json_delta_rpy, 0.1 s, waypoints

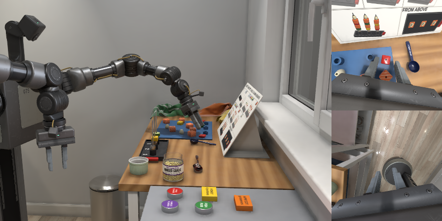R 400 -268 102, 0 0 -100, -71 -71 0, 32. L 696 498 69, 52 -7 -85, -14 -99 0, 43. Base. Camera 1056 -1172 511, -30 93 -21, 95 31 0

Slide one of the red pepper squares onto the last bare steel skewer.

{"right": {"position": {"x": 0.0, "y": -0.8, "z": 0.3}, "rotation": {"roll": -0.2, "pitch": 0.1, "yaw": 0.0}}, "left": {"position": {"x": 8.0, "y": -2.0, "z": -29.1}, "rotation": {"roll": 0.0, "pitch": -0.1, "yaw": 0.2}}}
